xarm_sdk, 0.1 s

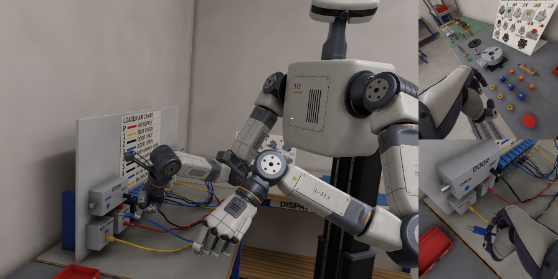R 593 -162 156, 41 14 -90, -29 -91 -28, 0, tips 17 37 106, 19 52 108, 6 45 63, -10 43 56, -22 42 51. L 524 197 228, 20 -29 -93, -82 -57 0, 18, tips 17 -24 106, 17 -70 107, 6 -44 74, -10 -40 66, -22 -39 60. Base. Camera 804 788 574, -41 -90 -16, -91 41 7
right.set_servo_cartesian([593.1, -162.3, 156.5, -162.9, -19.5, -23.6])
right.set_gripper_position(0)
right.move_thumb(17.2, 37.0, 106.4)
right.move_index(19.4, 51.9, 107.9)
right.move_middle(6.3, 45.0, 62.6)
right.move_ring(-10.1, 43.2, 55.8)
right.move_little(-21.9, 41.8, 50.7)
left.set_servo_cartesian([523.8, 197.3, 228.1, 180.0, -20.9, -55.2])
left.set_gripper_position(163)
left.move_thumb(17.2, -23.5, 106.4)
left.move_index(17.2, -70.1, 107.1)
left.move_middle(6.4, -43.8, 73.9)
left.move_ring(-10.2, -40.3, 65.8)
left.move_little(-21.8, -38.7, 59.8)
base.move(0.0, 0.0, 0.0)

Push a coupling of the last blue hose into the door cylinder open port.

right.set_servo_cartesian([596.4, -218.7, 149.1, -155.3, -17.6, -43.6])
right.move_thumb(19.2, 51.0, 98.4)
right.move_index(22.4, 38.9, 98.9)
right.move_middle(6.3, 44.3, 62.8)
right.move_ring(-10.3, 43.5, 55.7)
right.move_little(-21.3, 41.4, 51.3)
left.set_servo_cartesian([523.9, 197.3, 228.3, 180.0, -20.9, -55.2])
left.set_gripper_position(165)
left.move_thumb(17.2, -22.6, 106.4)
left.move_middle(6.2, -43.9, 73.5)
left.move_ring(-10.2, -40.5, 65.4)
left.move_little(-21.5, -38.7, 59.8)
